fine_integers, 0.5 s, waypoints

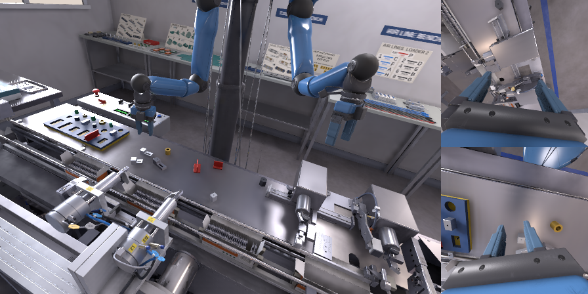R 282 -487 976, 0 0 -100, 24 97 0, 39. L 661 161 1185, 21 -2 -98, -38 92 -10, 94. Base. Camera 1152 -386 1523, -78 24 -58, 20 97 12
28241,-48698,97606,-3843,-31137,60,3897,66123,16108,118496,-5890,28775,-874,9400,0,0,0

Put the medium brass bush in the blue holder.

34709,-39948,94964,-3222,-31291,-33,3897,66107,16100,118507,-5889,28775,-885,9400,-4,-2,-2
